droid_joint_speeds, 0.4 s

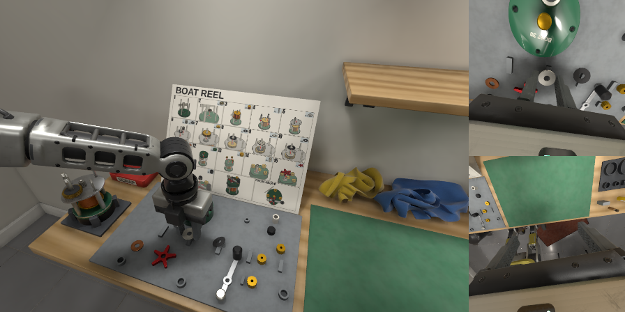R joints 132 64 -98 100 -66 115 -140, 370 -330 362, 0 0 -100, 0 -100 0, 110. L joints 92 46 -113 106 85 -69 56, 420 196 34, 0 0 -100, -8 -100 0, 31. Torso joints 418. Base. Head 13 36. Camera 126 20 481, 79 18 -58, 23 -97 0

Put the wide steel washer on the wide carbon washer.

[0.00, 0.00, 0.00, 0.00, 0.00, 0.00, 0.00, 0.00, 0.35, 0.41, 0.07, 0.13, 0.25, -0.29, -0.12, 0.74, 0.000, 0.000, 0.000, 0.000, 0.00, 0.00]
